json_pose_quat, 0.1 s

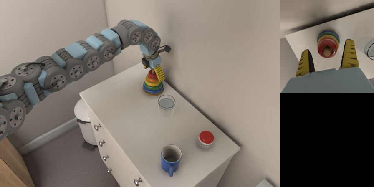R 545 -601 109, 6 -15 -99, -92 -38 0, 92. Base. Camera -307 -343 948, 65 -14 -74, -23 -97 -2
{"arm": {"position": [0.545, -0.601, 0.109], "rotation": [0.044, 0.829, -0.554, 0.066], "gripper": 0.092}, "base": [0.000, 0.000, 0.000]}

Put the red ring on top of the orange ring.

{"arm": {"position": [0.544, -0.601, 0.121]}}
